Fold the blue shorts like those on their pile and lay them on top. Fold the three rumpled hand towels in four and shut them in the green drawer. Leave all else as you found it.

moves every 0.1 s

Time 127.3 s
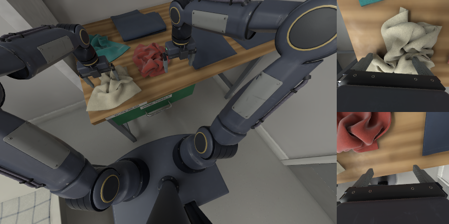C565 R517614361500600500595500532110e568536305 L430625349500600500595500532110e424538277 E480565

R500499499 L500499499
R500498499 L500498499
R500494499e500495501 L500494499e500495501
R500488499e500488501 L500489499e500489501
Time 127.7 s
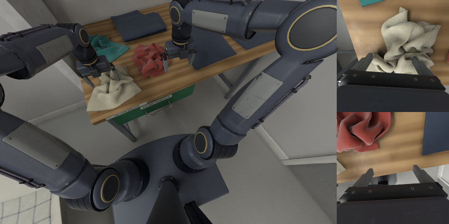C565 R517614361500600500595500532110e568536304 L430625349500600500595500532110e424538276 E480565

R500482499e500482501 L500483499e500482501
R500478499e500479501 L500478499e500480501
R500473499e500478500 L500473500e500477500
R500473499e500478499 L500473499e500478499
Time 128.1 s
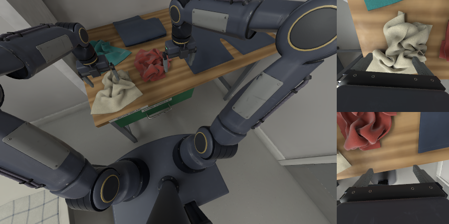C565 R517613361500600500595500532110e568537304 L430624350500600500595500532110e424539276 E480565

R500476499e499479500 L500476499e500479500
R500477499e499479501 L500477499e500479500
R500478499e500479501 L500478499e500479501
R500479499e500479501 L500479499e500479501
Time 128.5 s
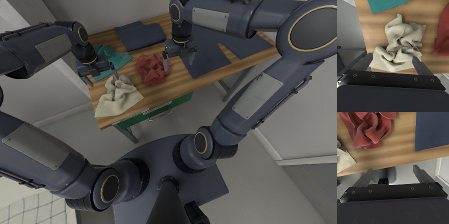C565 R517612361500600500595500532110e568536304 L430624349500600500595500532110e424538276 E480565

R500479499e500479501 L500479499e500479501
R500477499e500478501 L500477499e500478501
R500477499e500479501 L500477499e500478501
R500478499e500479501 L500477499e500479501
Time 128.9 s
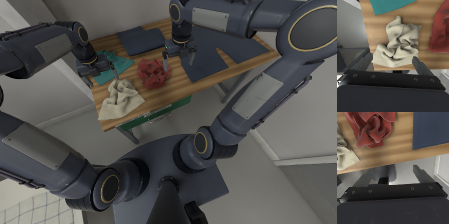C565 R517612361500600500595500532110e568536304 L430624349500600500595500532110e424538276 E480565

R500478499e500479501 L500478499e500479501
R500478499e500479501 L500478499e500479501
R500479499e500479501 L500479499e500479501
R500479499e500479501 L500479499e500479501
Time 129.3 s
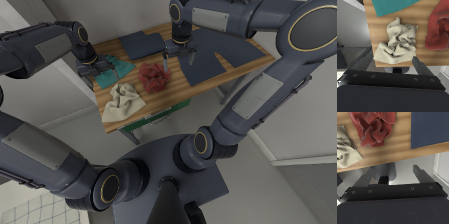C565 R517612361500600500595500532110e568537304 L430624349500600500595500532110e424539276 E480565

R500479499e500479501 L500479499e500479501
R500477499e500478501 L500478499e500478501
R501478499e500478501 L500478499e500478501
R501481499e500478502 L500481499e500479502
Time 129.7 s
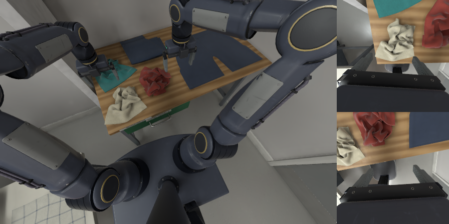C565 R517613361500600500595500532110e568537304 L430624349500600500595500532110e424539276 E480565

R500488499e499483502 L500488499e500484503
R500493499e499490502 L500493499e500491502
hold
hold
hold
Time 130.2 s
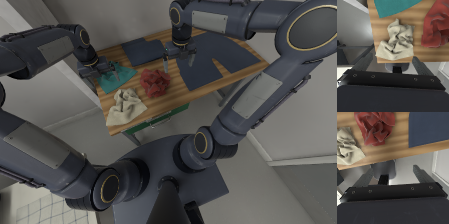C565 R517614361500600500595500532110e568536304 L430626349500600500595500532110e424538276 E480565

E504490
E514468
E525444
E530433
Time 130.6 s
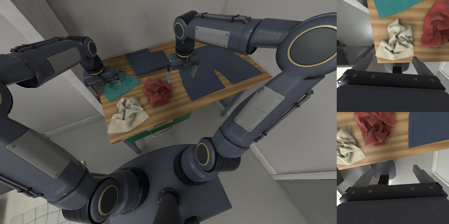C559 R522615358500600500596500528110e571537300 L435627351500600500596500528110e426539278 E483559

E525444
hold
hold
hold
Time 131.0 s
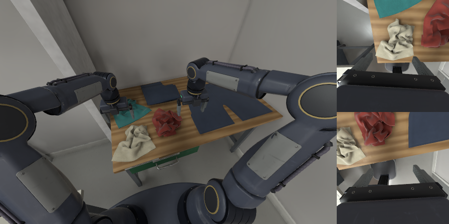C549 R532619354500600500598500520110e576541291 L444630353500600500598500520110e430543282 E488548

hold
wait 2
R500500498500500500494 L501500500501500500494
R500506495497500499500 L505500506502501500500
R500513492494500499482 L510501513504503500482
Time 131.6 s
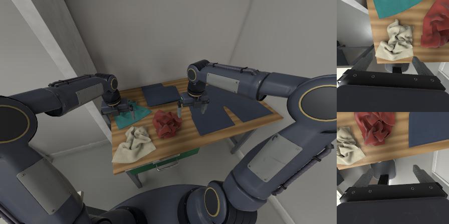C548 R533620353501600499598500520110e576541292 L445630354500600501598500519110e430543282 E488548

R501522487489500498500 L517503522507505501500
R502528483486500497484 L523503529510507501480
R502531481485500497500 L527504532511507501500
R501531481485500497488 L527504532511507501488
